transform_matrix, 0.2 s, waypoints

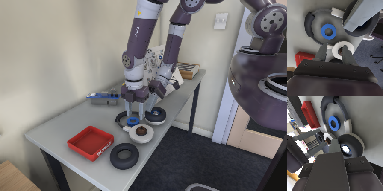R 432 -5 64, 18 70 -69, -17 -67 -72, 0. L 458 67 74, 1 0 -100, -100 2 -1, 48. Base. Camera 224 519 412, 36 -82 -45, -92 -39 -1
right matrix: 0.970 -0.166 0.175 0.432 -0.241 -0.668 0.703 -0.005 0.000 -0.725 -0.689 0.064; gripper: 0.000
left matrix: -0.017 -1.000 0.008 0.458 -1.000 0.017 -0.002 0.067 0.002 -0.008 -1.000 0.074; gripper: 0.048
base: 0.000 0.000 0.000

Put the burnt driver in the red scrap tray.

right matrix: 0.970 -0.172 0.170 0.431 -0.242 -0.677 0.695 -0.004 -0.004 -0.716 -0.698 0.060
left matrix: -0.015 -1.000 -0.003 0.429 -1.000 0.015 0.002 0.098 -0.002 0.003 -1.000 0.074
base: 0.000 0.000 -0.001
